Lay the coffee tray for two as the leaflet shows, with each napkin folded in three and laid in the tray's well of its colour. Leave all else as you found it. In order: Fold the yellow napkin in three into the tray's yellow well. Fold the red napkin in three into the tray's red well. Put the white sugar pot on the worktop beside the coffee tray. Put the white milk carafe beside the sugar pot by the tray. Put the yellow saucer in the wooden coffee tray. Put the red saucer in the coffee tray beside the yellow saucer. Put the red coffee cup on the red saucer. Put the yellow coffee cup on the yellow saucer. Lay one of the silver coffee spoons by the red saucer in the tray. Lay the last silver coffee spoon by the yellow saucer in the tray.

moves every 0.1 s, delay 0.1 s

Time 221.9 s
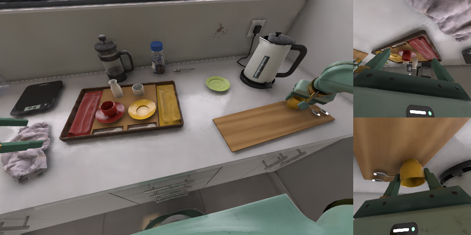C552 R635606355529587541418500557061e633539263 L392583298539576552420500560109e363538199 E488552

R500500499500500500460
R500500499500500500490
R500500500500500500490
R500500500500500500490
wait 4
R499491500
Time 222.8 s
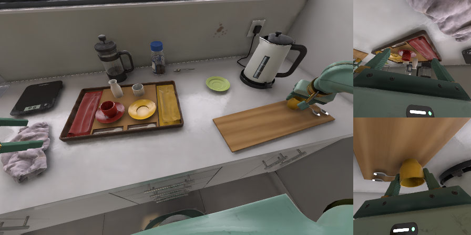C552 R635606354529587541418500557057e633539263 L392583298539576552420500560109e363538199 E488552

R496482500
R490474499500498500500
R481472498500496500500
R466474499500494500500
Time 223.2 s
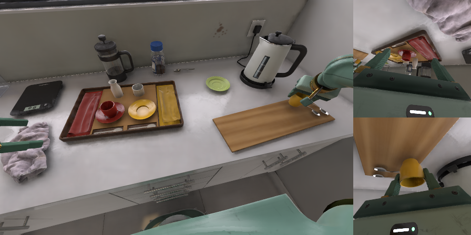C552 R633600354528587541417500556057e633537262 L392583298539576552420500560109e363538199 E488552

R453479500500493500500
R449487500500491500500
R450494500499490500500
R451497500500490500500
